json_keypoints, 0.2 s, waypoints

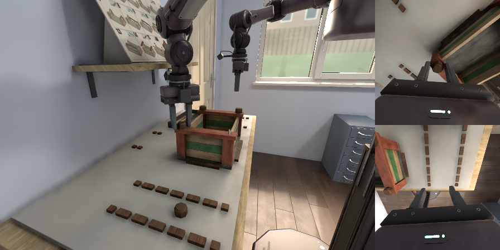R 425 -167 197, 0 0 -100, 17 -98 0, 60. L 508 246 137, 0 0 -100, -65 -76 0, 38. Camera 251 702 323, 43 -83 -34, -89 -45 -3
{"right": {"points": [425.0, -167.1, 317.3, 417.8, -128.0, 197.3, 431.7, -206.6, 197.4]}, "left": {"points": [508.2, 246.2, 256.8, 489.3, 224.2, 136.8, 527.0, 268.1, 136.8]}}

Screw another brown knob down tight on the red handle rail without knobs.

{"right": {"points": [425.1, -167.2, 317.4, 417.8, -128.0, 197.3, 431.7, -206.6, 197.4]}, "left": {"points": [508.0, 245.9, 256.2, 500.3, 217.8, 136.2, 515.4, 273.7, 136.2]}}
